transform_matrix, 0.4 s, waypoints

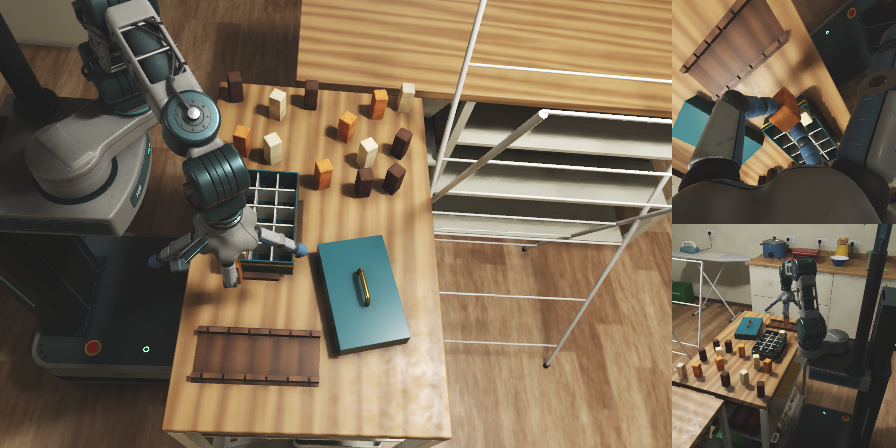R 387 -201 165, 0 -1 -100, -14 99 -1, 30, tips 0 -24 157, 126 0 136, 0 24 157, -126 0 136. Base. Camera 492 -594 1011, 9 49 -87, 100 0 10
matrix: -0.991 -0.136 -0.004 0.387 -0.136 0.991 -0.011 -0.201 0.005 -0.011 -1.000 0.165; gripper: 0.030; thumb: 0.000 -0.024 0.157; index: 0.126 0.000 0.136; middle: 0.000 0.024 0.157; ring: -0.126 0.000 0.136
base: 0.000 0.000 0.000

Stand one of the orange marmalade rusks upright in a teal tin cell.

matrix: -1.000 0.019 -0.009 0.432 0.019 1.000 0.002 -0.128 0.009 0.002 -1.000 0.165; gripper: 0.015; thumb: 0.000 -0.022 0.156; middle: 0.000 0.020 0.156
